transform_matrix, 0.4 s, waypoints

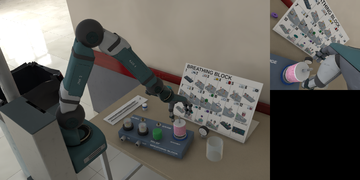R 477 -232 176, -5 -17 -98, 96 -29 0, 69, tips 15 4 125, 21 88 126, 4 88 126. Base. Camera -354 -816 996, 58 61 -54, 66 -74 -12
matrix: 0.282 0.958 -0.052 0.477 0.943 -0.287 -0.167 -0.232 -0.175 -0.002 -0.985 0.176; gripper: 0.069; thumb: 0.015 0.004 0.125; index: 0.021 0.088 0.126; middle: 0.004 0.088 0.126
base: 0.000 0.000 0.000

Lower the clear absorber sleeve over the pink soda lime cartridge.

matrix: 0.357 0.932 -0.064 0.481 0.918 -0.363 -0.162 -0.279 -0.174 -0.001 -0.985 0.199; gripper: 0.090; thumb: 0.015 -0.006 0.125; index: 0.021 0.098 0.126; middle: 0.004 0.099 0.126
